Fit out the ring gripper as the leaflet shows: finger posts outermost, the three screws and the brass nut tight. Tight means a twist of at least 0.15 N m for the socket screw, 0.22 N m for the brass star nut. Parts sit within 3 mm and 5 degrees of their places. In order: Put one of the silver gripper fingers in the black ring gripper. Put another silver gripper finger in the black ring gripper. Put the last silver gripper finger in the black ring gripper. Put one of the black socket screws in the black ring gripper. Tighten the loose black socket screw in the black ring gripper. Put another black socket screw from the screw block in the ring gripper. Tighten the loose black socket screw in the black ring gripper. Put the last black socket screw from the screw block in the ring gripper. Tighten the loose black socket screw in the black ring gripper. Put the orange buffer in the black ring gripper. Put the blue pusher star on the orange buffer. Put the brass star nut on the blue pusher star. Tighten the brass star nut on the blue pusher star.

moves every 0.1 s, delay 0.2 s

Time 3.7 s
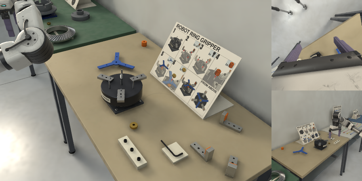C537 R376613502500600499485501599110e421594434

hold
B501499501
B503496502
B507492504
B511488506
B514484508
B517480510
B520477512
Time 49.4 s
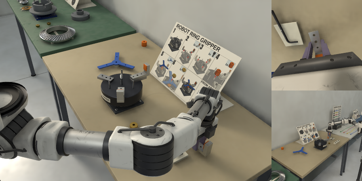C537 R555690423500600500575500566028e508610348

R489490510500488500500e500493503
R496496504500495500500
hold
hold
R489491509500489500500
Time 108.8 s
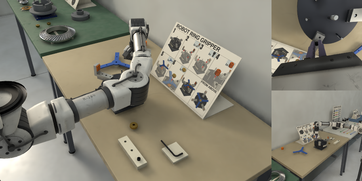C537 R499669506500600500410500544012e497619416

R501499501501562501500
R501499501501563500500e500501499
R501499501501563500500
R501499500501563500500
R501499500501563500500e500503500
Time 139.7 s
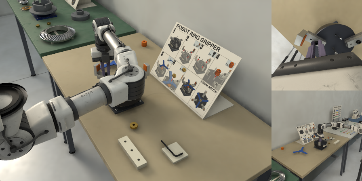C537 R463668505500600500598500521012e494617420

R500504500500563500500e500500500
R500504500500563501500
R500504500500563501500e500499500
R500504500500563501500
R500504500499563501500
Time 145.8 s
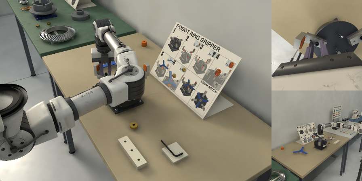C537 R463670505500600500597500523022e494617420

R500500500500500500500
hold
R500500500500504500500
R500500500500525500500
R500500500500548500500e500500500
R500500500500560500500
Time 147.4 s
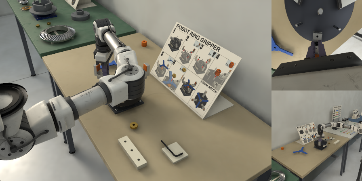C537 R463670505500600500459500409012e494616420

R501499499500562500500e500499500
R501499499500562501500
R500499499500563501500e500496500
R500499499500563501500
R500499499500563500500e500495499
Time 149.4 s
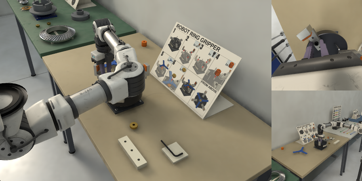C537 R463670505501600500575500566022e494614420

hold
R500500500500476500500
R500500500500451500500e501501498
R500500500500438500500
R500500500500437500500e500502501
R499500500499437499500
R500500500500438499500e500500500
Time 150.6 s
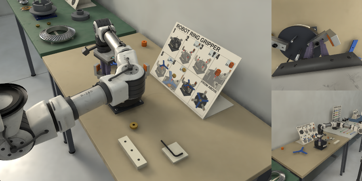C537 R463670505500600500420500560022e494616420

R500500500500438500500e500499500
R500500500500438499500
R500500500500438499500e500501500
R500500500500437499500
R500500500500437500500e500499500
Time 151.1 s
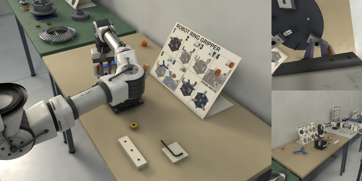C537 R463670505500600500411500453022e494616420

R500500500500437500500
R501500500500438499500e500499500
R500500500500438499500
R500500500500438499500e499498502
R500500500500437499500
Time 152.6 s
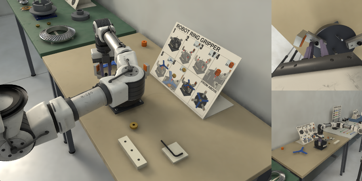C537 R463670505500600500597500525016e494617420

R500500500500504500500
R500500500500525500500e500497500
R500500500500548500500
R500500500500560500500e500499500
R500500500500562500500
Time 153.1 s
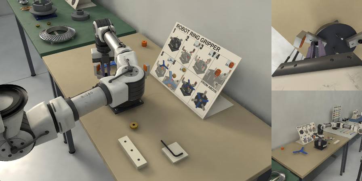C537 R463670505500600500600500503012e494617420

R500500500500562500500e500497499
R501500500500562501500
R501500499500563501500
R501500499500563500500e501498498
R501500499500563500500
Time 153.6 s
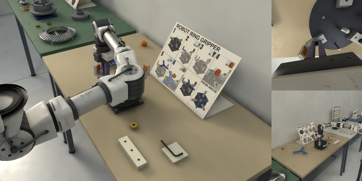C537 R463670505500600500556500417012e494617420

R501500499500562500500e501498498
R501500499500562500500
R501500499500563500500e500498500
R501500499500563501500
R501500499500563501500e501498498
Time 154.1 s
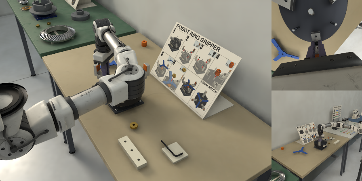C537 R463670505500600500441500419012e494616420

R501499498500563500500
R501499498500562500500e501497498
R500499498500562501500
R500499498500563501500e500496500
R500499498500563501500
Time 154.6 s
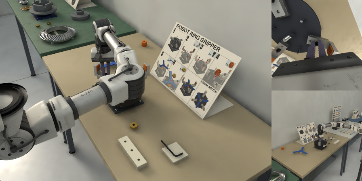C537 R463670505500600501402500518012e494616420

R500499498500562501500
R500499499500562501500e500499500
R500499499500563501500
R500499499500563501500e500495499
R500499499500562501500
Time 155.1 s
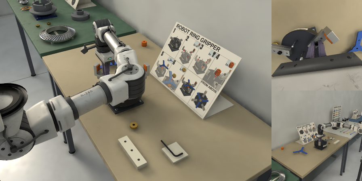C537 R463670505500600501474500597012e494615420

R500499499500562501500
R500499499500559501514e500496500
R500499499500538500510
hold
hold
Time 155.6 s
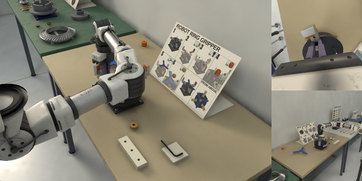C537 R463670505500600500566500575012e494614420

hold
hold
hold
hold
hold
R500500500500475500500
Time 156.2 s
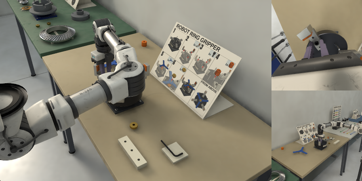C537 R463670505500600500575500566022e494613420

R500500500500450500500
R500500500500438500500e500503501
R500500500500438499500
R500500500500438499500e500499500
R500500500499437500500
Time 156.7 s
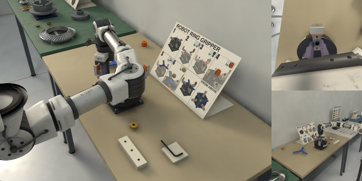C537 R463670505500600500517500598022e494615419

R500500500499437500500e499500502
R500500500500438499500
R500500500500438499500e500501500
R500500500500437500500
R500500500499437500500e500499499
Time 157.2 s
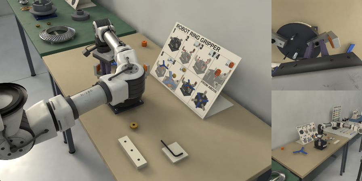C537 R463670505500600500413500549022e494616419

R500500500500438499500
R500500500500438499500e500501500
R500500500500437499500
R500500500500437500500e500499500
R499500500500438500500
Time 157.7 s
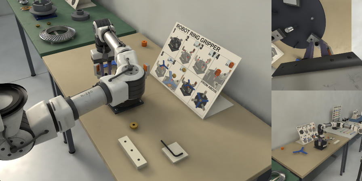C537 R463670505500600500418500443022e494616420

R500500500500438499500e500500500
R500500500500437499500
R500500500500437499500e500499500
R500500500500438499500
R500500500500438499500e499498502
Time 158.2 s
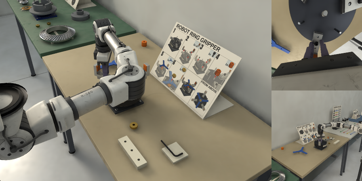C537 R463670505500600500516500401022e494617420

R500501500499437500500
R500500500500437500500e500499500
R500499500500438500500
R500499500500438499500
R500500500500441499478e500500500
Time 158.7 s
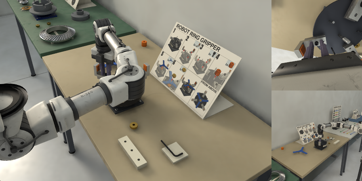C537 R463670505500600500596500471022e494617420

R500501500500462500500
R501500500500485500500
hold
hold
hold
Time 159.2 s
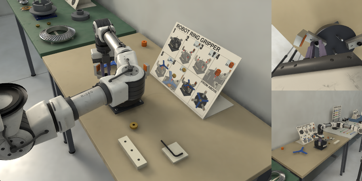C537 R463670505500600500596500527012e494617420

R500500500500505500500
R500500500500525500500
R500500500500548500500e500500500
R500500500500560500500
R500500500500562501500e500499500
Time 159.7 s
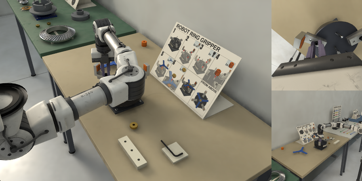C537 R463670505500600500600500493012e494617420

R500500500501562501500
R501500500501563500500e501497498
R501500500500563500500
R501500500500563500500e500497499
R501500500500562501500
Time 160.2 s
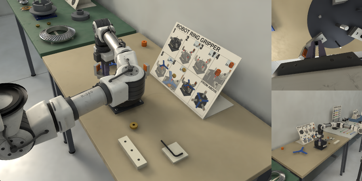C537 R463670505500600500537500407012e494617420

R501500499500562501500e501497498
R501499499500563500500
R501499499500563500500
R501499498500563500500e500498500
R501499498500562501500
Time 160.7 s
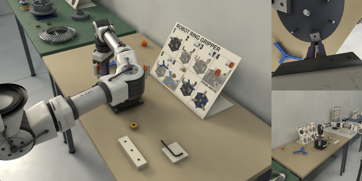C537 R463670505500600500433500426012e494617420

R501499498500562501500e501498498
R501499498499563501500
R500499498499563501500e500498500
R500499498499563501500
R500499498500562501500e501497498
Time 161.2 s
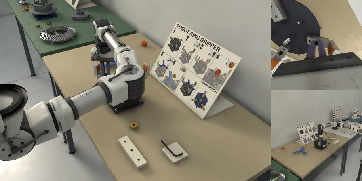C537 R463670506500600501404500529012e494616420

R500499498500562501500
R499499498500562501500e500498500
R499499498500563501500
R499499498500563501500e500496500
R499499499500562501500
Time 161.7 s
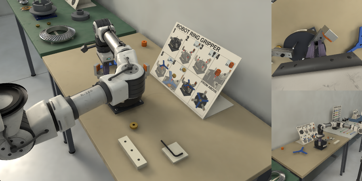C537 R463670505500600500484500599012e494615420

R499499499500562501500e500495499
R499499499500558501514
R499499499500537501510
R499499500500514500500
hold
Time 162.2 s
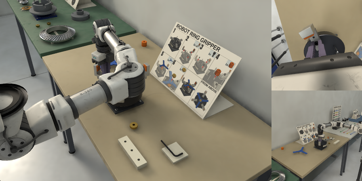C537 R463670505500600500573500568014e494614420

R500500500500500500500
hold
hold
hold
hold
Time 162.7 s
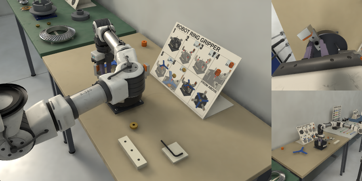C537 R463670505500600500575500567022e494614420

R500500500500475500500
R500500500500450500500e500502501
R500500500500439499500
R500500500500438499500e500499500
R500500500499437500500
R501500500499438500500e500499499
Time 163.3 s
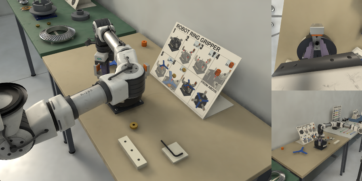C537 R463670505500600500506500600022e494615419

R500500500500438499500
R500500500500438499500
R500500500500437500500e500502501
R500500500499437500500
R500500500500438499500e500499500
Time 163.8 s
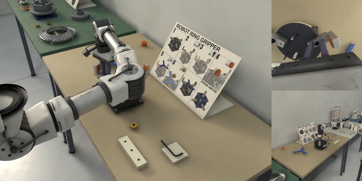C537 R463670505500600500413500549022e494616420

R499501500500438499500
R500500500500438499500e500499500
R500499500500438500500
R500499500500438500500e500499500
R500500500499438499500
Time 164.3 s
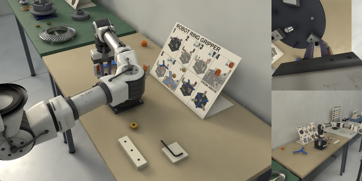C537 R463670505500600500418500443022e494616420

R500500500500437499500e500500500
R500500500500441500478
R501500500500463500500
R500501500500485500500
hold
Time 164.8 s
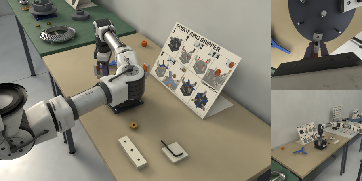C537 R463670505499600500502500400022e494617420

hold
hold
R500500499500504500500
R500500499500523500500e500496500
R500500499500544500500
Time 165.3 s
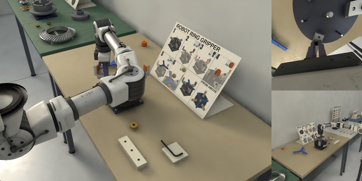C537 R463670505499600500503500400012e494617420

R500500499499555500500
R500500499500558501500e500498500
R500500499500558501500
R500500499500557501500
R500499499499557501500e500499500
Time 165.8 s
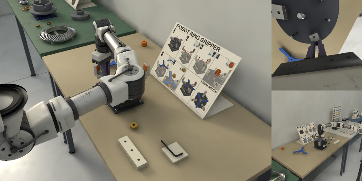C537 R463670505500600501423500436012e494616419

R500499499500557501500
R500499499500557500500e500498500
R500499499500557500500e500496499
R500499499500557501500
R500499499500557501500e500499500
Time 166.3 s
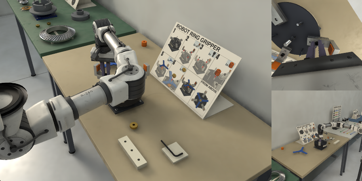C537 R463670505500600501405500532012e494616420

R500499499500557501500
R501499499500558501500e500496500
R501499500500558500500
R501499500500558500500
R501499499500557500500e500498500
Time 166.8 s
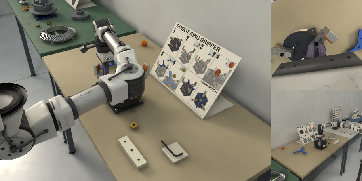C537 R463670505500600500478500598012e494615420

R501500499500557501500
R500500499500558501500e500497500
R500500499500554500500
R500500499500535500500
hold
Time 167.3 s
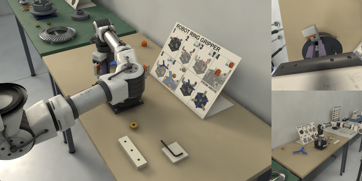C537 R463670505500600500570500571012e494614420

hold
hold
R499500500500500500514
R499500500500500500509
hold
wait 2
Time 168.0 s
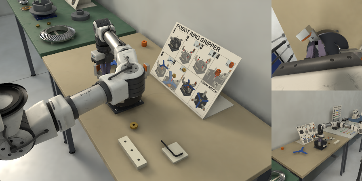C537 R463670505500600500578500562024e494615420

hold
R501495500
R500488500
R500480500e499486499
R500473500
R500472500
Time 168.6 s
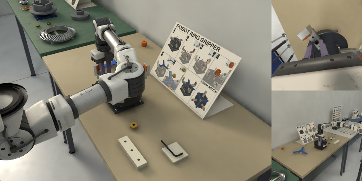C537 R463667505500600500578500562020e494612420

R499476500
R500484499
R500492500
hold
hold
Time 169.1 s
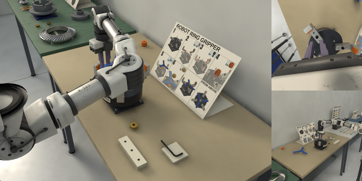C537 R463655505500600500578500562020e493607420

hold
hold
B501502500
B502506500
B503509500
B503512500
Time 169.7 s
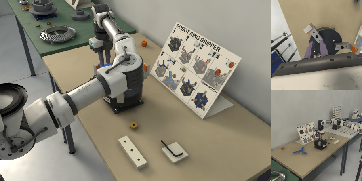C537 R463655506500600500578500562020e493607421

B504515500
B505518500
B506521501
B506524501
B507527500
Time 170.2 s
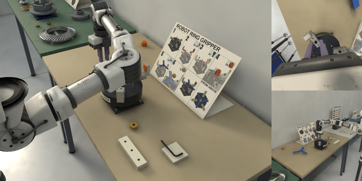C537 R461655514500600500578500562020e491607429

B508529500
B508531500
B509533501
B509536500
B510538500
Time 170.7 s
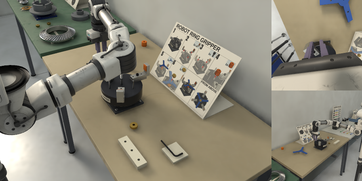C537 R457655528500600500578500562020e487607441

B511540500
B511541501
B511543501
B512544501
B512545500
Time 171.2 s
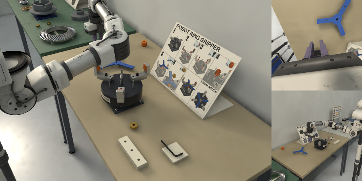C537 R450655551500600500578500562020e480607466

B513546500
B513547500
B513547501
B512548501
B512548501
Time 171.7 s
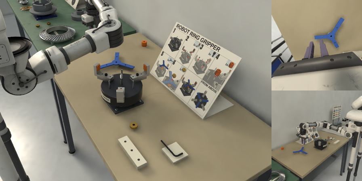C537 R443655575500600500578500563020e473607490

B513548500
B513547500
B513546500
B512546501
B512545501
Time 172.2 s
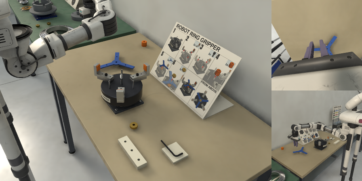C537 R436655599500600500578500563020e466607514

B512544501
B511543500
B511541500
B510539500
B510538501
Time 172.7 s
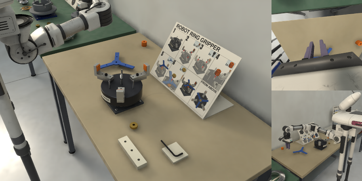C537 R429655620500600500578500563020e461607533

B510536501
B509534501
B508531500
B508528500
B507526500
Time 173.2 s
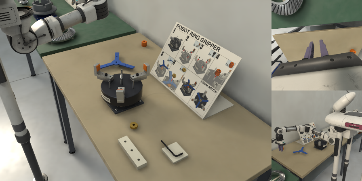C537 R423655639500600500578500563020e455607553

B506523500
B505521500
B505518500
B504515500
B503511500
